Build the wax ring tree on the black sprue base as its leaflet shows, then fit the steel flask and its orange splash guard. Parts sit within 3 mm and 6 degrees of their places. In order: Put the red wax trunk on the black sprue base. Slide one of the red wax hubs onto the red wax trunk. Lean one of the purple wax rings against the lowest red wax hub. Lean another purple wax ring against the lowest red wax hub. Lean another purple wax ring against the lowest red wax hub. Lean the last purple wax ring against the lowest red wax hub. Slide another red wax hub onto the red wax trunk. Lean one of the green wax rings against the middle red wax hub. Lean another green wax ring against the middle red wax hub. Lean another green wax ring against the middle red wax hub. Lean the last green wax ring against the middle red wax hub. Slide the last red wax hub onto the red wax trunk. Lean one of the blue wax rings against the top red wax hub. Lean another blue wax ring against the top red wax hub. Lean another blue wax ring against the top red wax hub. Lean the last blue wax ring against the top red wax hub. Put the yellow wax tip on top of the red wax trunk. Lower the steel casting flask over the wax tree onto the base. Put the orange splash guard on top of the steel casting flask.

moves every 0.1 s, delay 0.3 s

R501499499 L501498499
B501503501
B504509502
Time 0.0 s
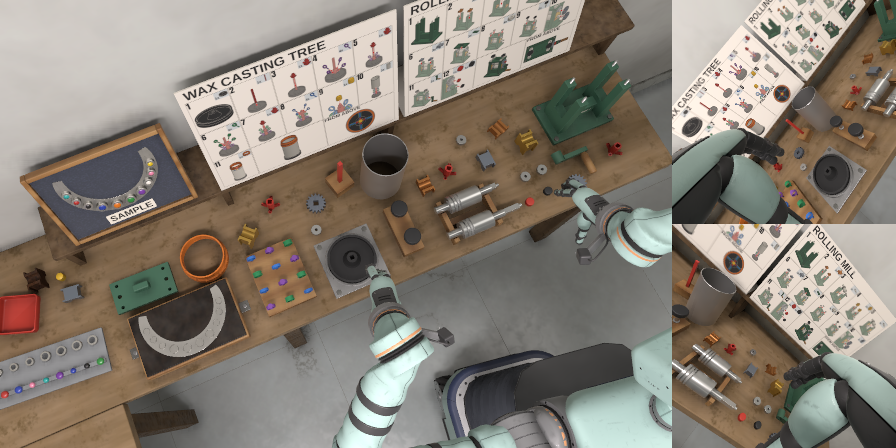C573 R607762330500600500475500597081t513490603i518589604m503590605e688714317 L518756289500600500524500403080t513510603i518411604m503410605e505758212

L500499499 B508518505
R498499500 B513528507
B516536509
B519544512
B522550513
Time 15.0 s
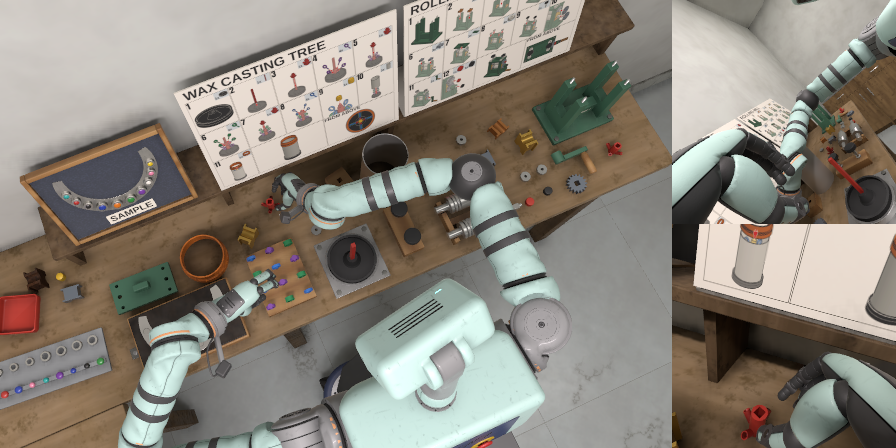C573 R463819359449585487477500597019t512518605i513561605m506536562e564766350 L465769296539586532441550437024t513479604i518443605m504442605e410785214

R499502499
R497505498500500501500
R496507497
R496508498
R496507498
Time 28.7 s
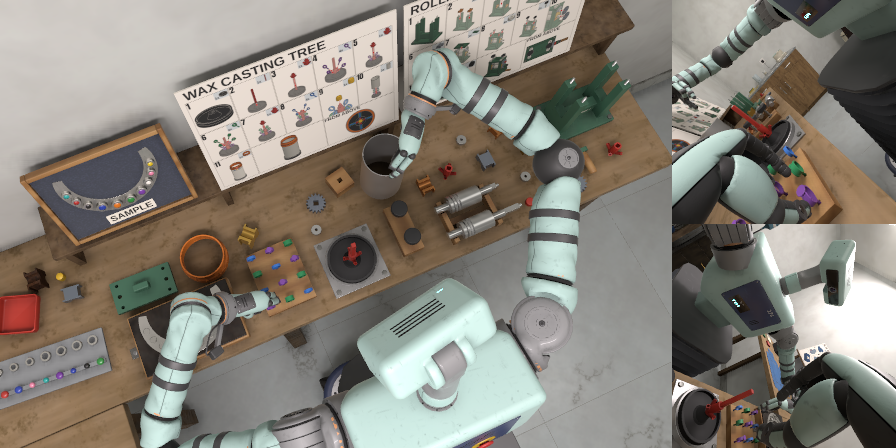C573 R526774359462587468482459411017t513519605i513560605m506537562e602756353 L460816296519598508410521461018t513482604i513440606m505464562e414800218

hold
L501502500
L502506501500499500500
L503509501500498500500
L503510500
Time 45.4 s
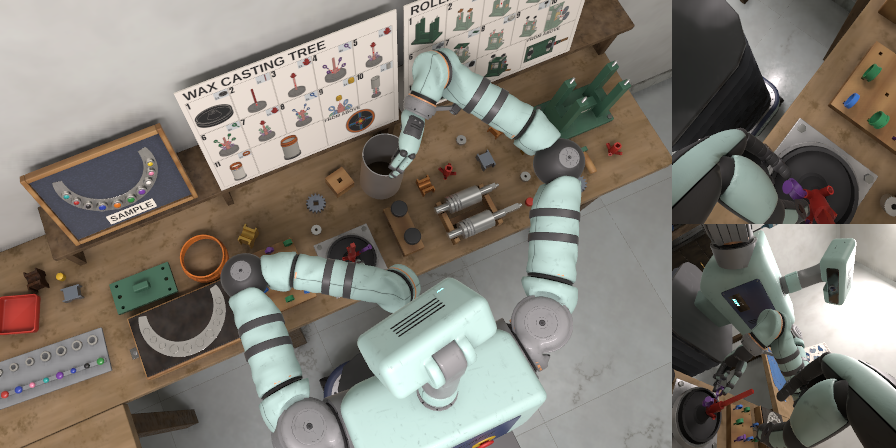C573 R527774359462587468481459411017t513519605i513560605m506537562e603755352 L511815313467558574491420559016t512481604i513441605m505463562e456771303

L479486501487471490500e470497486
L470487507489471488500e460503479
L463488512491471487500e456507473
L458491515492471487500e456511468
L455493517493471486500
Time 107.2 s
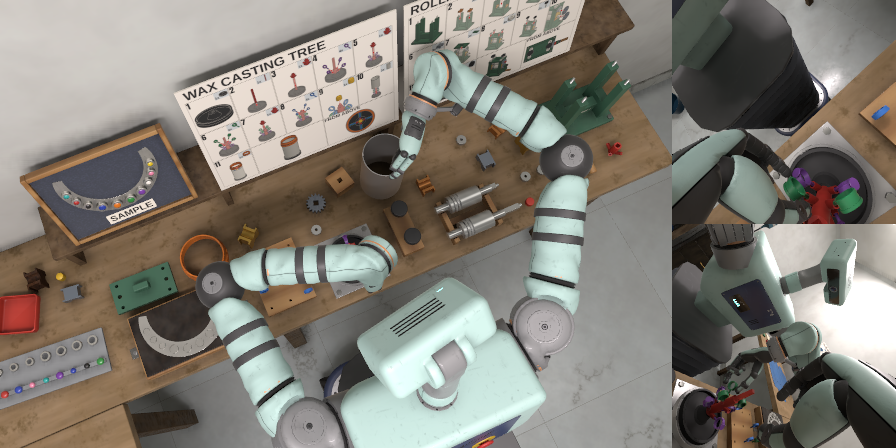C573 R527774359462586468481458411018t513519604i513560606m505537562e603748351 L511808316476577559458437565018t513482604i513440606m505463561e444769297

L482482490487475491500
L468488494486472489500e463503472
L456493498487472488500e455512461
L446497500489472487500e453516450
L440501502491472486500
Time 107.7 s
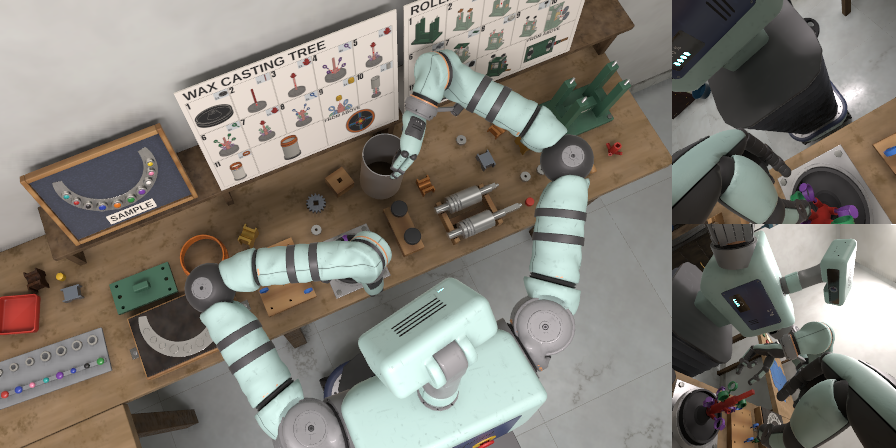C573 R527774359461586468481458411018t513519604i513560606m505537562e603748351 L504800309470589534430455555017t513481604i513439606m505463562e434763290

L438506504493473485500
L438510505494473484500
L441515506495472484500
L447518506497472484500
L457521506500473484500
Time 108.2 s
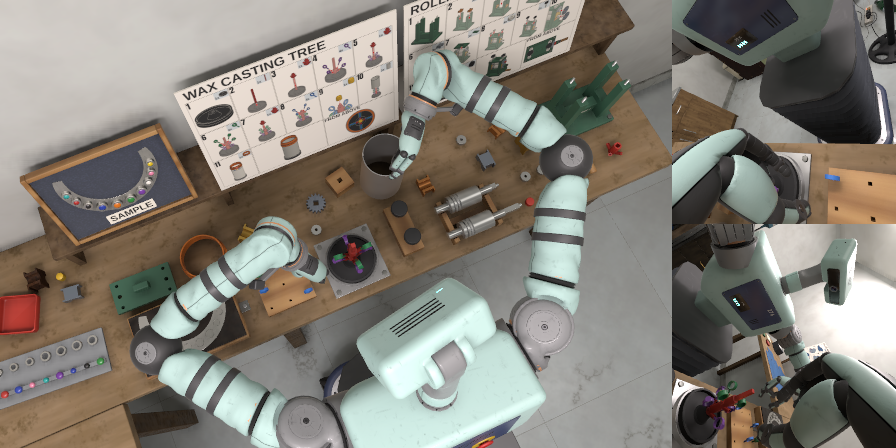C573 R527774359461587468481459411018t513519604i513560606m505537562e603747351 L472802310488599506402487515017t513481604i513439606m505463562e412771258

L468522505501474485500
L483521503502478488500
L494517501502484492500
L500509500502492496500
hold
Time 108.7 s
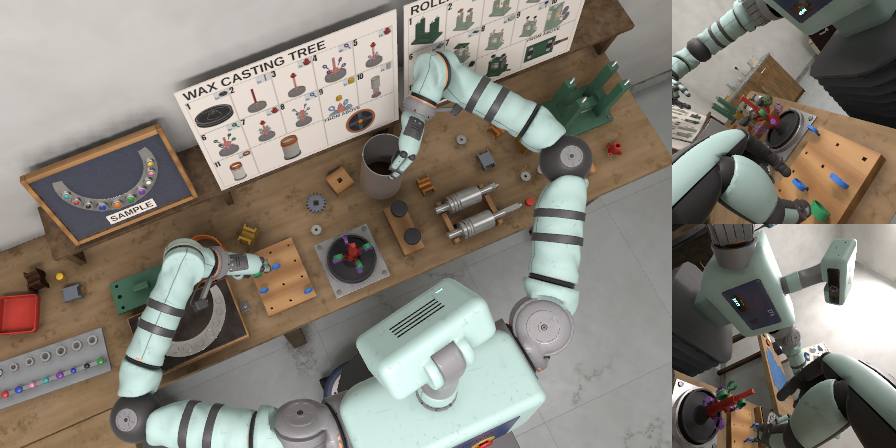C573 R527774359462587468481459411018t513519604i513560606m505537562e603747351 L452813313514599505406515469017t513481604i513439606m505463562e408779234

hold
hold
hold
hold
hold
hold
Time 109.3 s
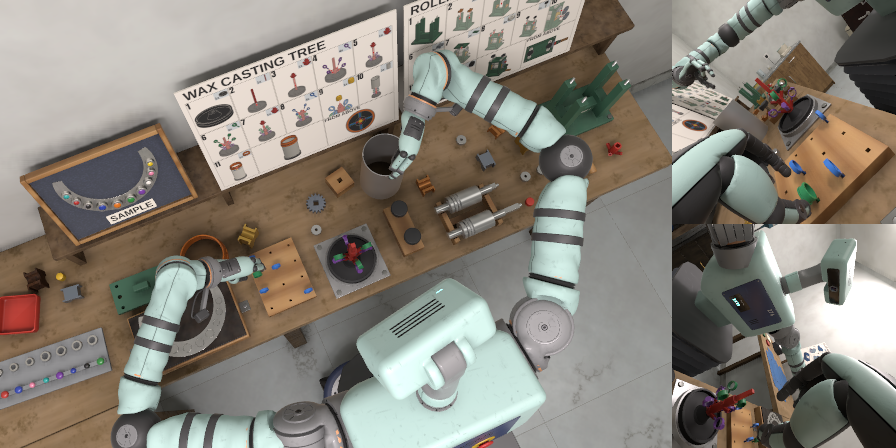C573 R527774359462587468481459411018t513519604i513560606m505537562e603748351 L452816314519598509411521460017t513481604i513439606m505463562e408780232

L503502500
L503507501
L503509501
L503510501
L503509500
L502506499
L502502499
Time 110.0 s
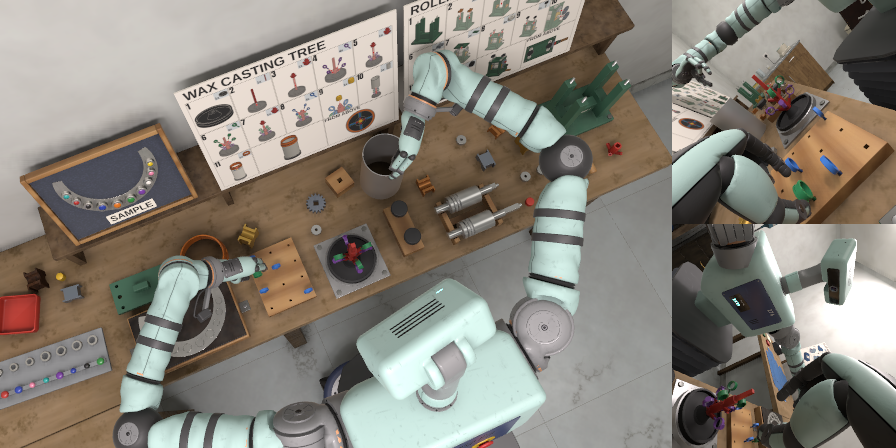C573 R527774359462587468481459411018t513519604i513560606m505537562e603747351 L453820314519598509411521460017t513481604i513439606m505463562e409783233

hold
hold
hold
Lt500495500i500507499
hold
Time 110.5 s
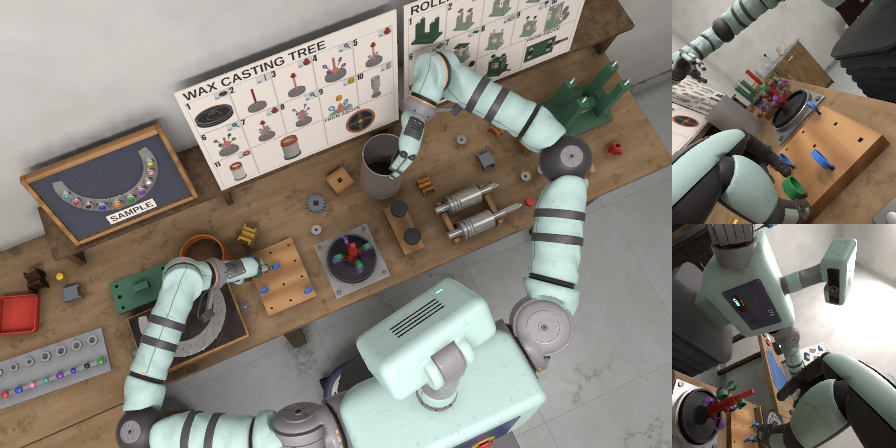C573 R527774359462587468481459411018t513519604i513560606m505537562e603747351 L453823315519598509411521460017t513481604i513439606m505463562e409784233

Lt500495500i500506500
Lt500496500i500504500
Lt500496500
Lt500498499i500503499
L501493500499499500500m500501499
L501483500499497501500m500501498
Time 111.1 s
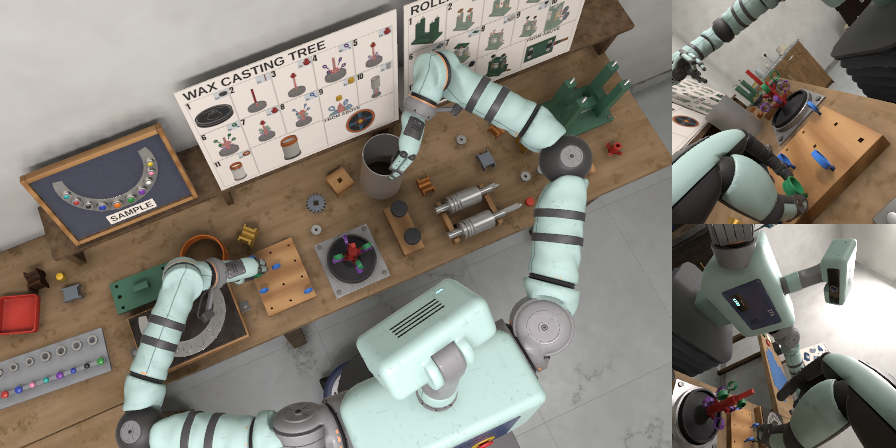C573 R527774359462587468481459411018t513519604i513560606m505537562e603747351 L453823315519598509411521460009t513476605i513446606m505463562e409784233

L505475502497491505500
L513471506493481509500
L523470513490474511500
L532470520488472510500
L540473525487471509500
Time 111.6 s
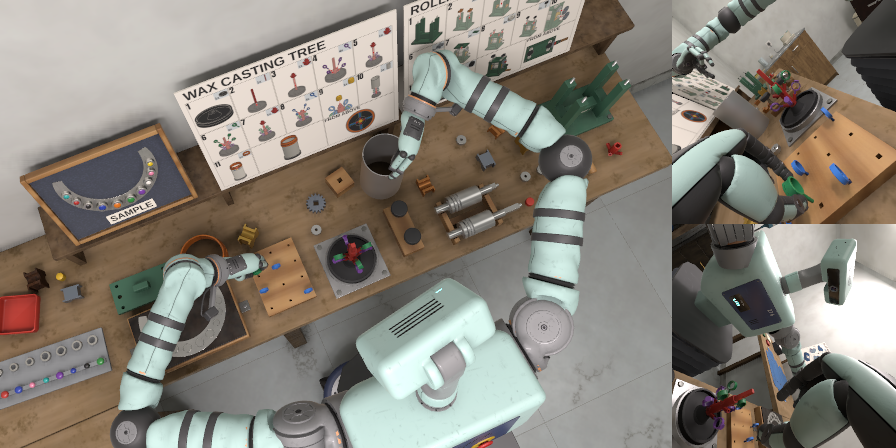C573 R527774358462587468481459411018t513519604i513560606m505537562e603747351 L456812317508600503420508441009t513477604i513447605m506464560e408776234

L545477529487471508500
L548480529486471507500
L550484528485472505500
L549489525485472503500
L545495520485471502500
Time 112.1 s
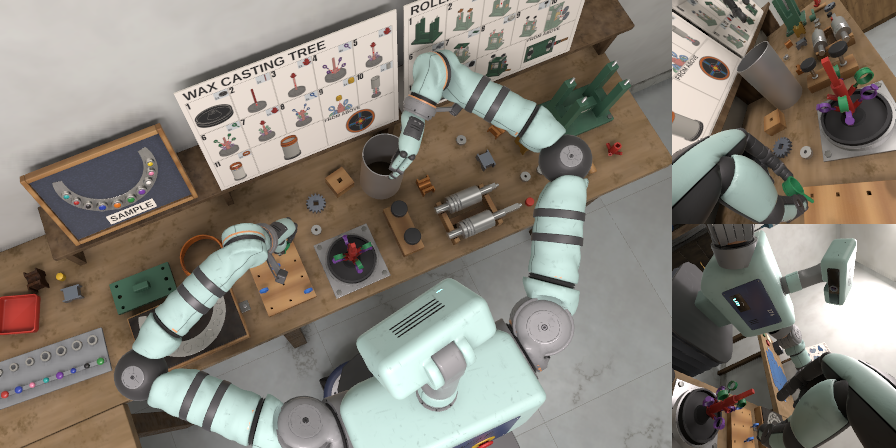C573 R527774359462587468481458411018t513519604i513560606m505537562e603747351 L476801329498598480457481412009t513477604i513447605m506464560e415763265

L538501512485471500500
L530507504485472498500
L521511497488477497500
L512512490493485497500
L505509490496492498500
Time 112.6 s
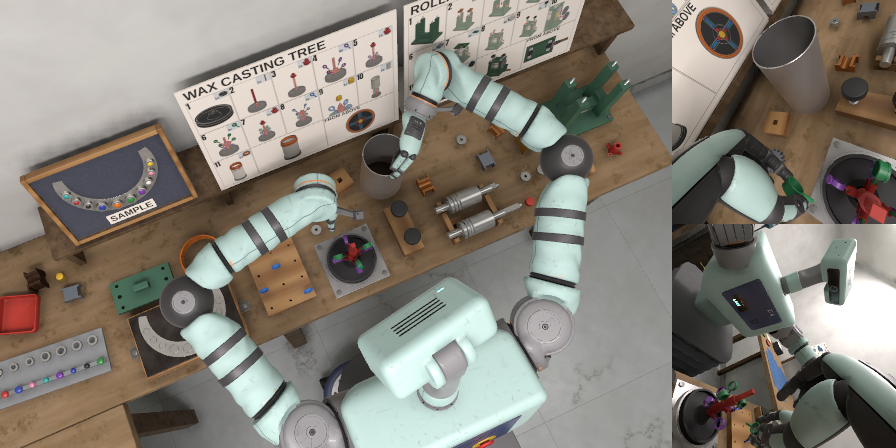C573 R527774359462586468481458411018t513519604i513560606m505537562e603747351 L500801338516586453510451414009t513477604i513447605m506464560e436750289

L501503494
hold
hold
hold
hold
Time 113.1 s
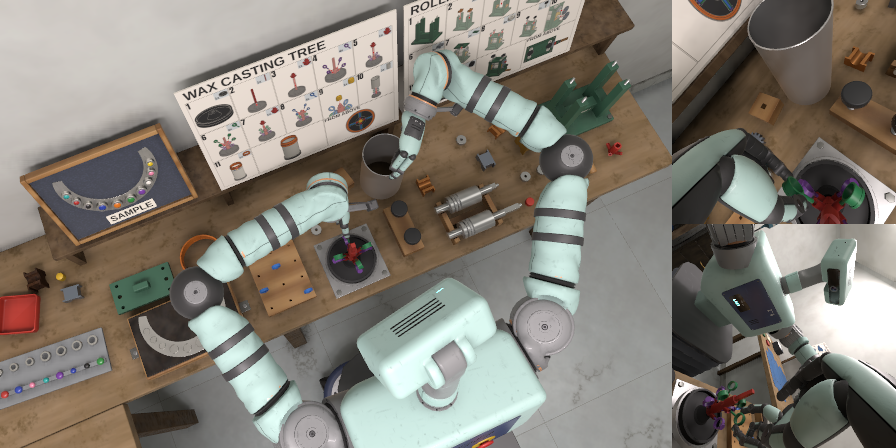C573 R527774359461586468481458411018t513519604i513560606m505537562e603747351 L502804335523583450518446418009t513477604i513447605m506464560e438750290

L499499499
L498499499
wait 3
L500500497503499499500
L500501496505498498500
L501502495
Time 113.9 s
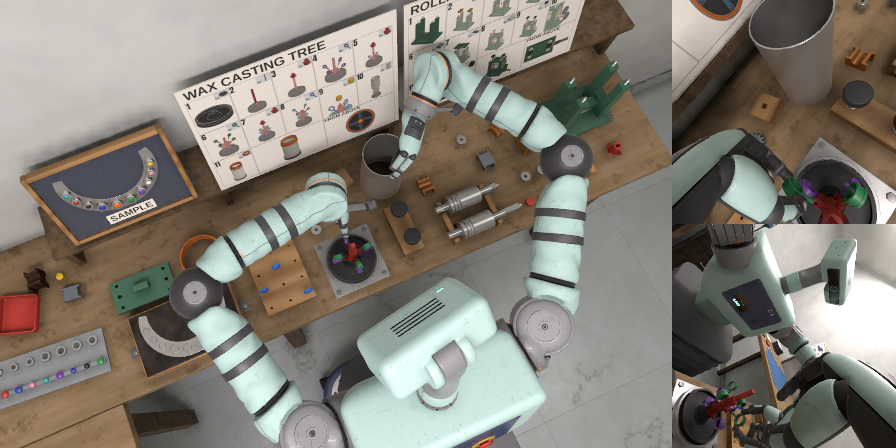C573 R527774359462586468481458411018t513519604i513560606m505537562e603747351 L502804335523583450518446418009t513477604i513447605m506464560e437750290

L501502494
L502503495498500499500
L502505496496501498500
L502504497495501498500
L501502498495501499500
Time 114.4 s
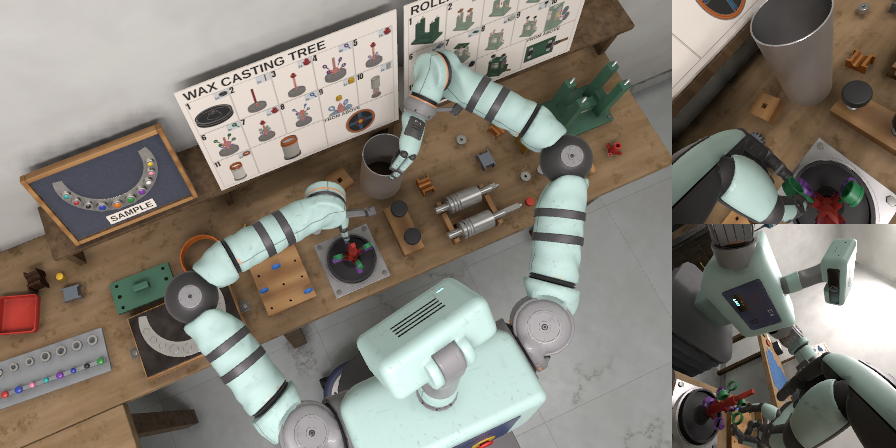C573 R527774359462586468481458411018t513519604i513560606m505537562e603747351 L502806334526585454519449416009t513477604i513447605m506464560e435752289

L500501498496501499500
hold
hold
hold
Lt500499500i500501500
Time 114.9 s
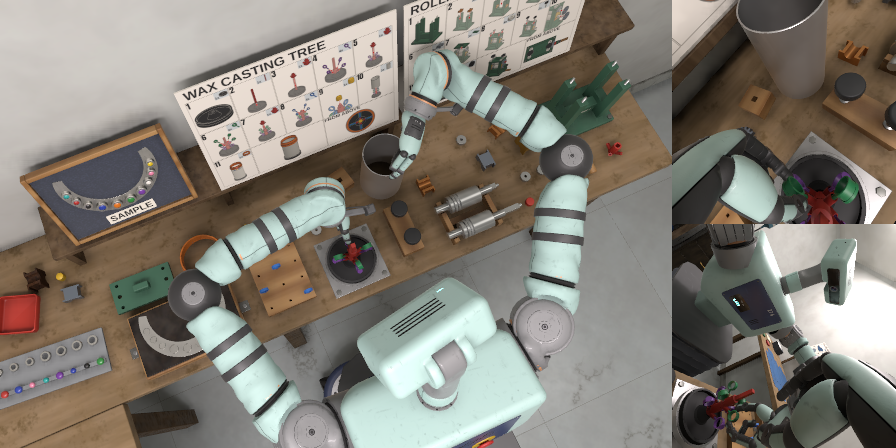C573 R527774359462586468481458411018t513519604i513560606m505537562e603747351 L503808333527580447516441420009t513477604i513447605m506464560e436754290

Lt500500499i500501500
Lt500501500i500499500
Lt500502500i500498500
Lt500502500i500497500
Lt500503500i500497500
Li500496500m500500501
Li500496500m500500502
hold
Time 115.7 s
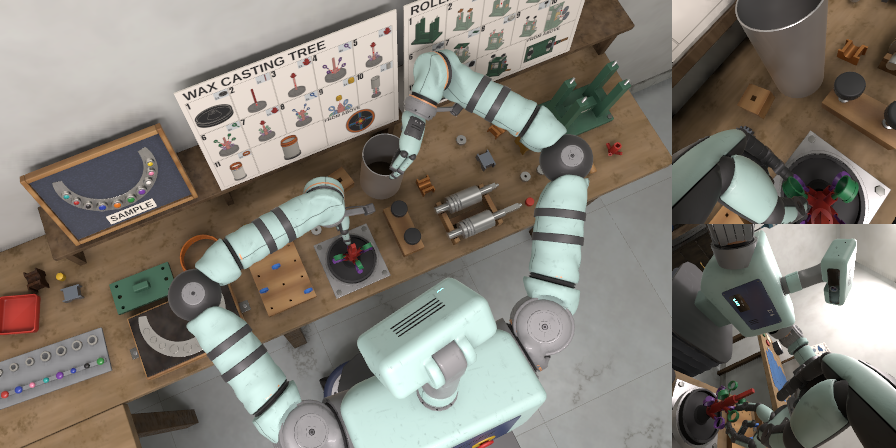C573 R527774359462586468481458411018t513519604i513560606m505537562e603747351 L503808333527580447516442420013t513479604i513444605m506464560e436754290

hold
L499494502501501501500t500501501
L497487506502503502500
L500483508504510506500
L508482507507519512500
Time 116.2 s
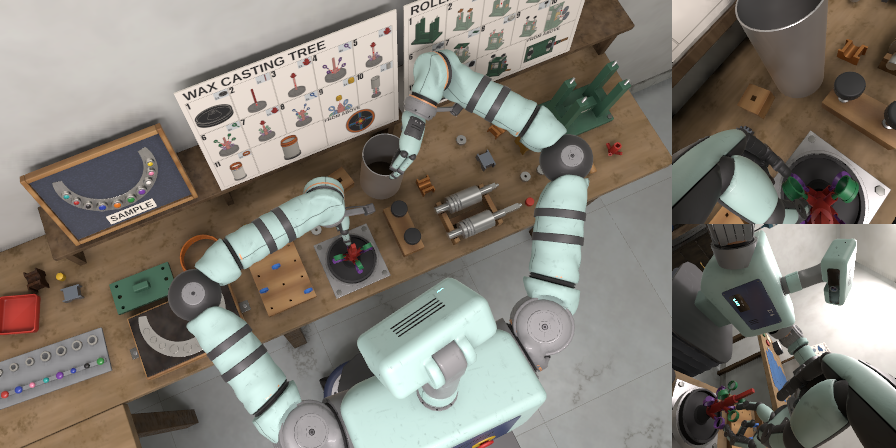C573 R527774359462586468481458411018t513519604i513560606m505537562e603747351 L503808333527580447516442420016t512481604i513440605m506464562e436753290

L518484502510525515500
L528487495512528515500
L534492485513528514500
L537498474514527512500e524495511
L534506471516527511500e520500510
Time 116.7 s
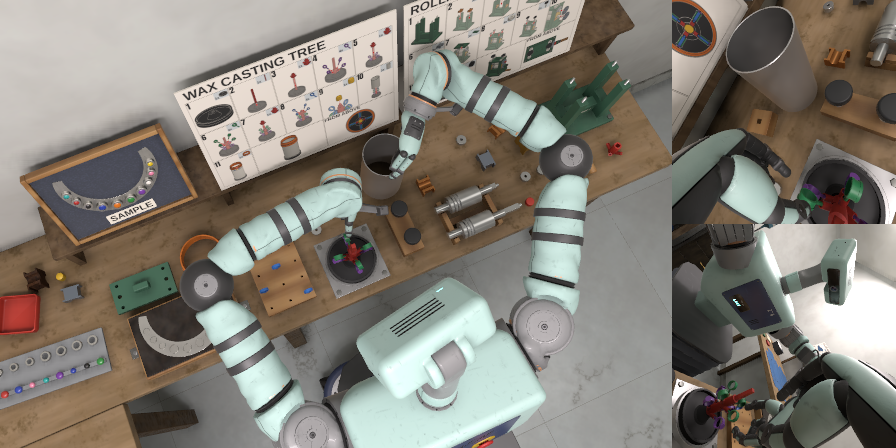C573 R527774359462586468481458411018t513519604i513560606m505537562e603747351 L507800336495589454499454411017t512482605i513440605m506464562e447746295

L525513475516527509500e514508509
L512516486513523507500e504516507
L498514499508514504500e493519503
L492510505504506501500e490516500
L495504503e494510500
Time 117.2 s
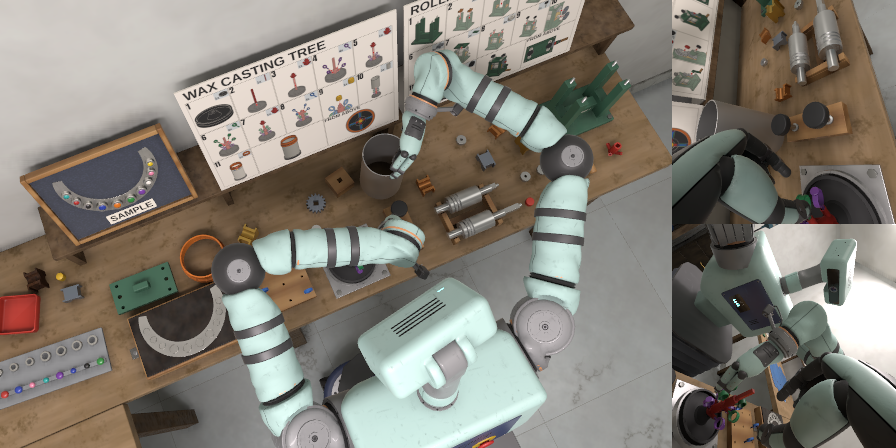C573 R527774359461586468481458411018t513519604i513560606m505537562e603748351 L522803326460591492460475412017t512482605i513440605m506464562e457746300

hold
hold
hold
hold
L499498500
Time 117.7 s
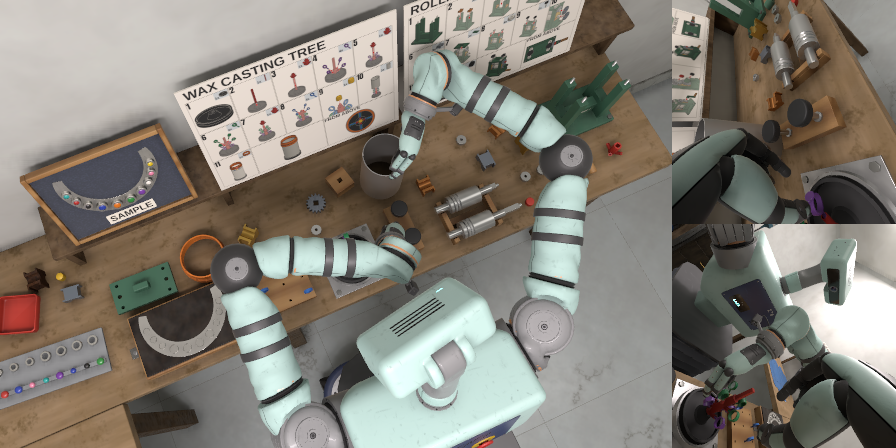C573 R527774359462586468481458411018t513519604i513560606m505537562e603748351 L521807328458591501452479415017t512482605i513440605m506464562e455750300

L498498502
L498498502
L499498501
L499498500
hold
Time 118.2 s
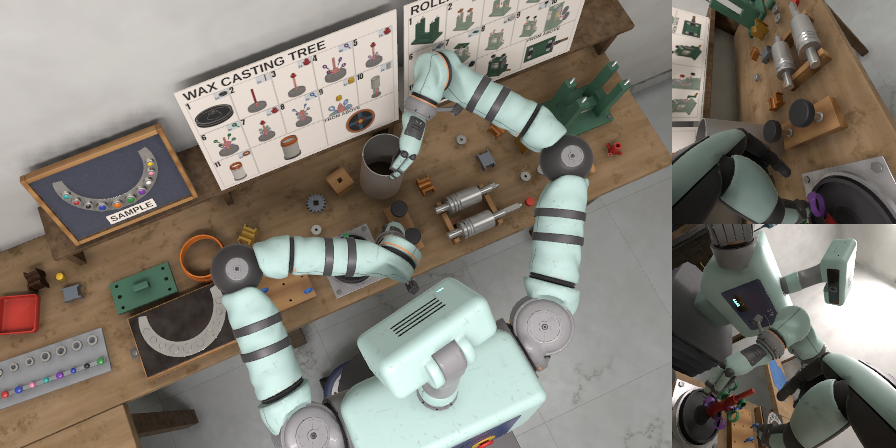C573 R527774359461586468481458411018t513519604i513560606m505537562e603748351 L520807329458591501453479415017t512482605i513440605m506464562e454750300

L499499499
hold
hold
hold
L499498500
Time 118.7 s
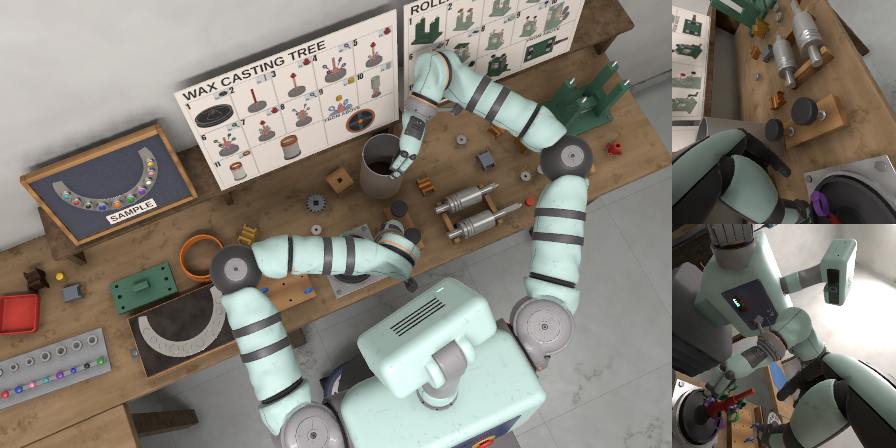C573 R527774359461586468481458411018t513519604i513560606m505537562e603748351 L520807329458591501453479415017t512482605i513440605m506464562e454751300

L499498501
hold
hold
hold
hold
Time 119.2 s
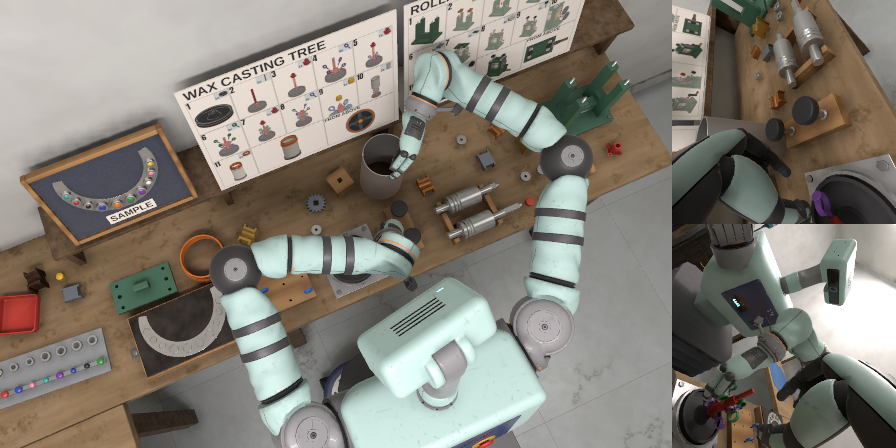C573 R527774359461586468481458411018t513519604i513560606m505537562e603748351 L520807330458591501453479415017t512482605i513440605m506464562e454751300

hold
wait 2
L500498498
L504492493
L508484489
L505475493
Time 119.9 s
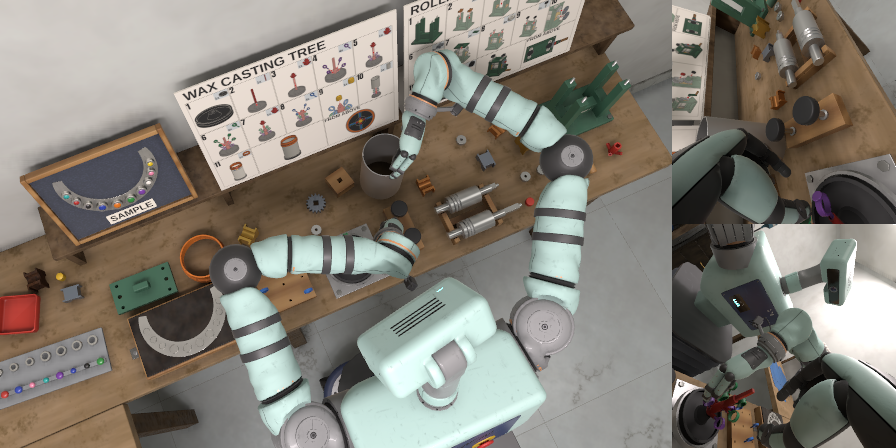C573 R527774359461586468481458411018t513519604i513560606m505537562e603748351 L520807330458591501453479415017t512482605i513440605m506464562e454751300

L500470498
L498472500
L498479501
L498489500
L499495499
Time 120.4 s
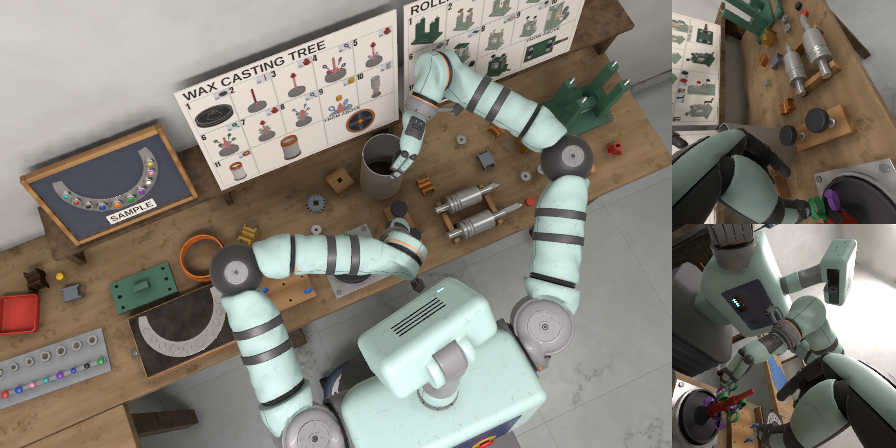C573 R527774359461586468481458411018t513519604i513560606m505537562e603748351 L522795328458591501452479415017t512482605i513440605m506464562e455741298

hold
hold
R499497497 L500498498
R500491497e498504501 L500492498501500501500e502483494
R500482496501500500500e497503500 L500483497e506462485
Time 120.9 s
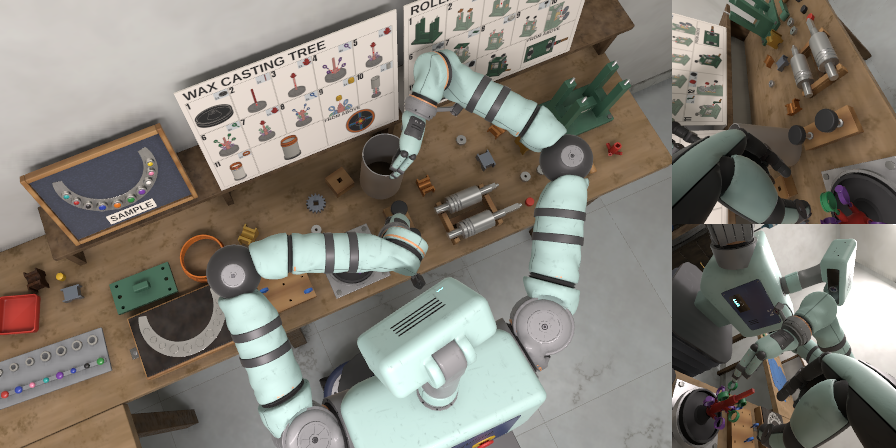C573 R527774359461586468481458411018t513519604i513560606m505537562e603748351 L521792328458591501453479415017t512482605i513440605m506464562e455739297

R501476496e494497498 L500476497e506455481
R500477497e492493497 L500476497e506460483
R499484498e490495497 L499483499e505470488
R498493501e491498498 L498492501499500499500e504479493
R498500502499500500500e493501499 L499498502e502490497
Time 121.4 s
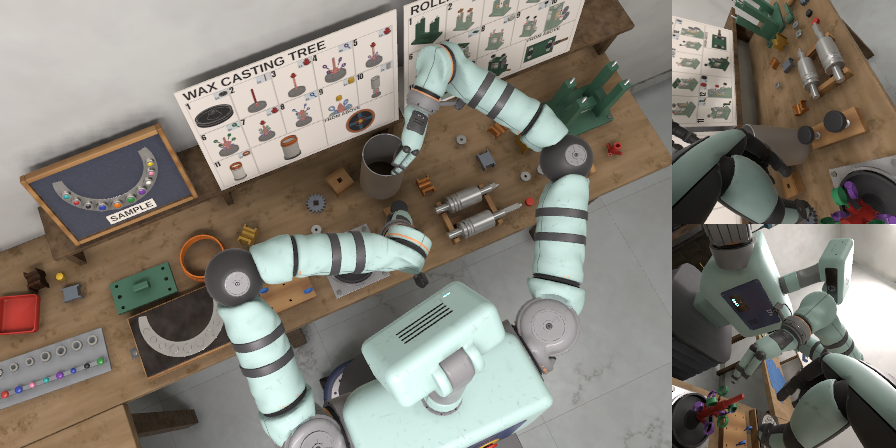C573 R527765358461587469481459411018t513519604i513560606m505537562e602746350 L522783327457590502453479414017t512482605i513440605m506464562e459720290

Re496504501 L499501500e500499500
hold
hold
hold
R511501498502498497500t500499500 L491496492501501499500t500497500i500502500
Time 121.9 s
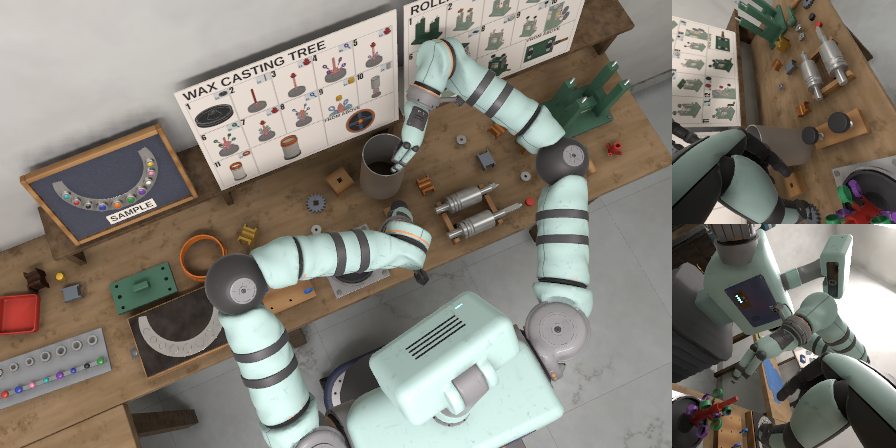C573 R527764359461586467481458411018t513519604i513560606m505537562e600746349 L521782328458591501453479415017t512482605i513440605m506464562e460714287

R524506501503497494500 L480494487501501498500t500495499i500503499m500500499
R538510501504496493500 L469491481502501496500t500497500i500501500m500499500
R549513500507495494500 L461489476503502494500t500500499i500501500
R558514497509494494500 L454488471504504491500t500501500m500500501
R559513495510493494500 L451488470505505489500
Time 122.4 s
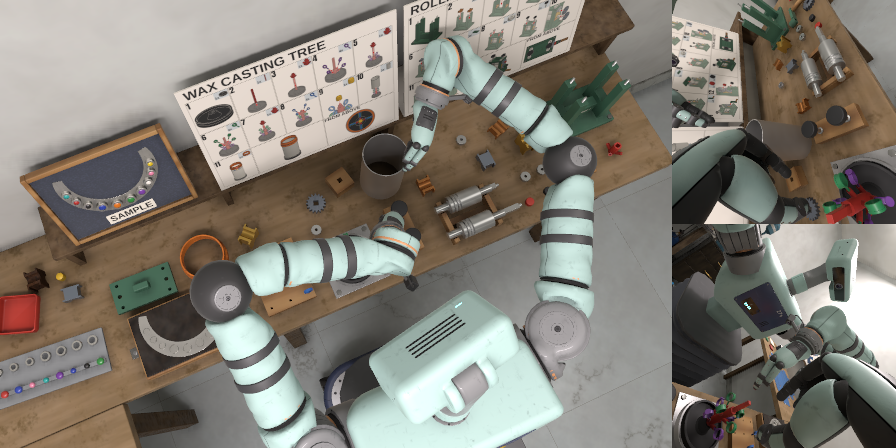C573 R540768360470591471483464408018t513518604i513560606m505537562e606745348 L511780322462592505450484415013t513478605i513441605m506463562e450714282

R543508494508494496500 L463491477504504491500
R525504495505496497500 L477494485503502493500
R518504498503498498500 L485496491502502494500
R517503499503498498500 L487496493502502494500
R517502497504498498500 L487496492502503494500e484518474
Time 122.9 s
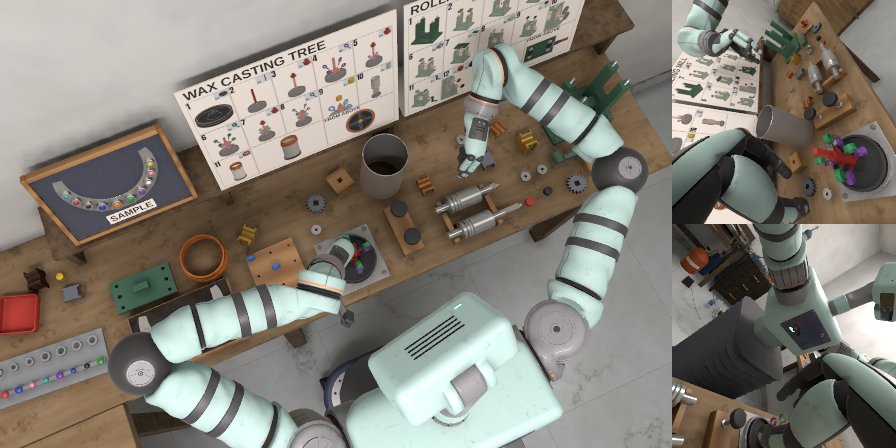C573 R562774359478596481489478403018t513518604i513560606m505537562e624741342 L494776311477596514443499418013t512479604i513442605m506464562e423722256

R517501496504498498500 L487495490502503494500e482534480
R517502496503498498500 L487496490502503495500e481553490
R519503496504497498500 L484496490503503493500
R527505497506496497500 L477496488504504488500
R535505495507495496500 L473494484505505485500e494520436
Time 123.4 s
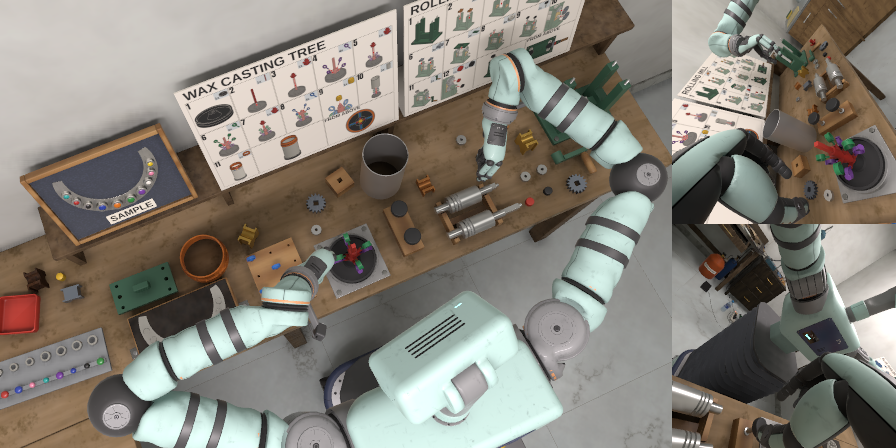C573 R572776358481597487491485402018t513518604i513560606m505537562e631740338 L487774307489598519439508421013t512479604i513442605m506464562e414737244

R538506493508495496500 L473493482505506485500e497529441
R539507495508494495500 L474495484505506485500e500536452
R541508497508493494500 L477496487505506485500e501544467
R543509498509492493500 L477496488505505485500e503556478
R550511499510490491500 L478496489504505486500e505556487
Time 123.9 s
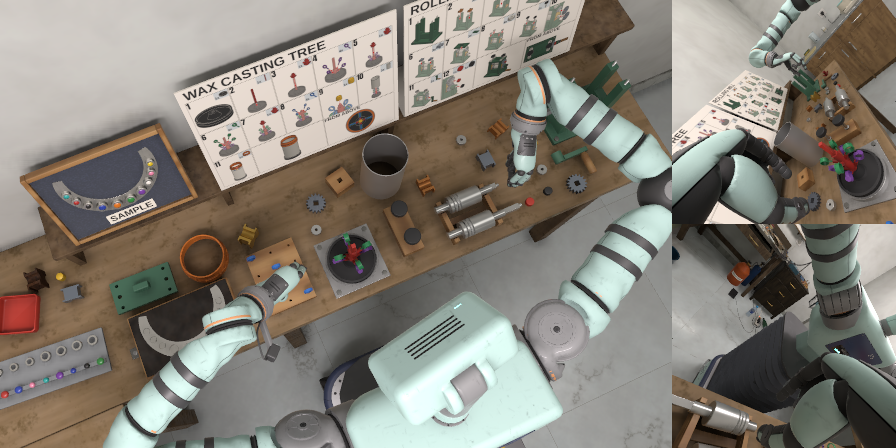C573 R593781357489599500501500400018t513518604i513560606m505537562e642737329 L474771299519594528437534431013t512479604i513442605m506464562e411750213

R559513500510488488500 L481496489503505488500e506546491
R563514503509485486500 L489497492502503493500
R562516507508482484500
R560518513507479482500
R558519517505476481500
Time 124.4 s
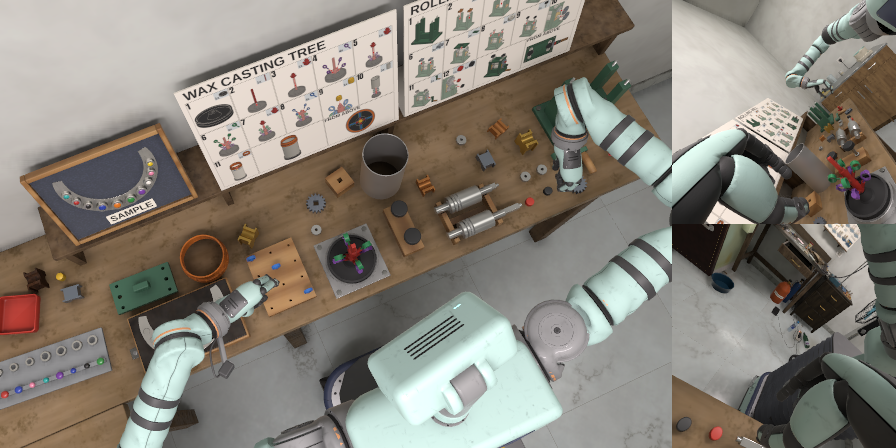C573 R620787358504599515522514403018t513518604i513560606m505537562e653735316 L465770295539586532440551438013t512479604i513442605m506464562e414774205

R553520520504473481500
R547520522503471483500
R539520523502469485500
R534520523502468488500
R528521523503467491500
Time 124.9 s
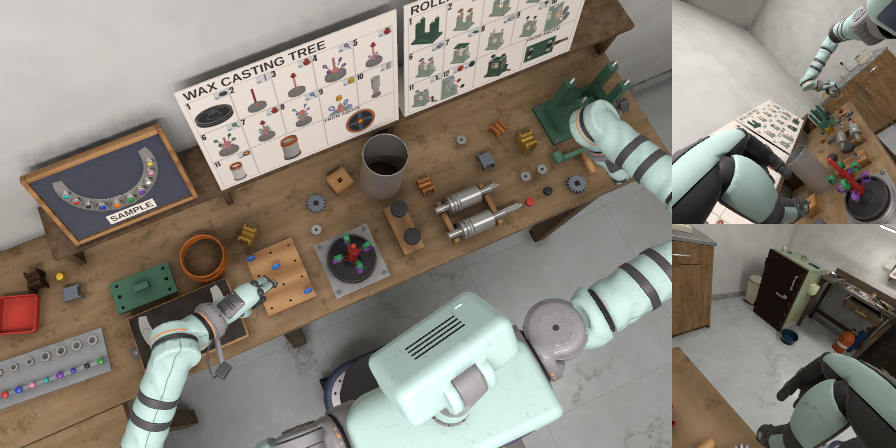C573 R651798369523593530566508425018t513518604i513560606m505537562e656736311 L465770295539586532440550438013t512479604i513442605m506464562e414774205

R523522522504467494500
R518522521505466497500
R513522519506467500500
R507520515506472501500
R503517512505478502500
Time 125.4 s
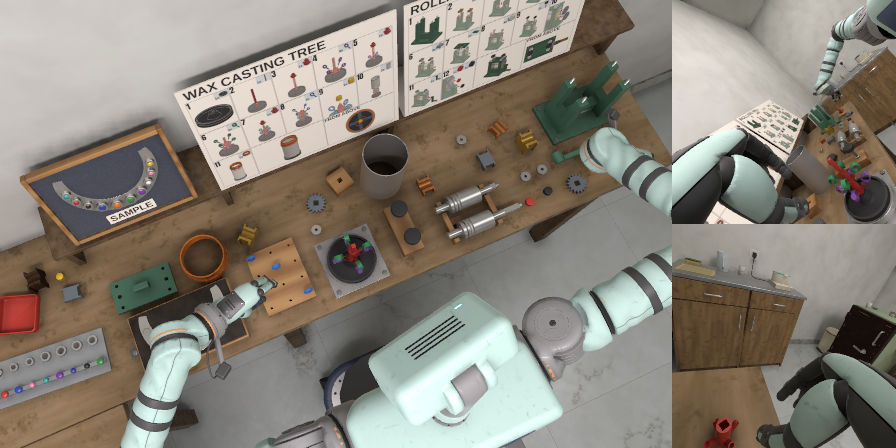C573 R665811382513588546597497477018t513518604i513560606m505537563e658737307 L466770295539586532440550438013t512479604i513442605m506464562e414774205

R500510507503488502500
hold
R500499499501499501500
hold
hold
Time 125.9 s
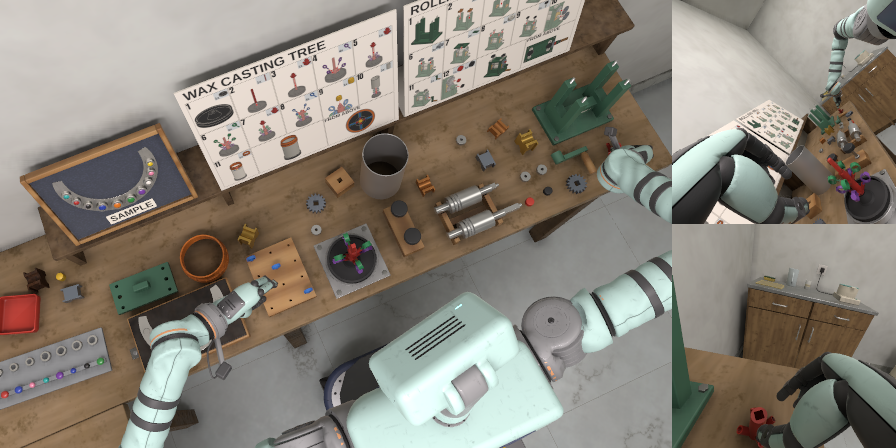C573 R667819388495585553600500509018t513518604i513560606m505537563e659737305 L466770295539586532440550438013t512479604i513442605m506464562e414774205

hold
hold
R499499500
R498498500
R499498500
hold
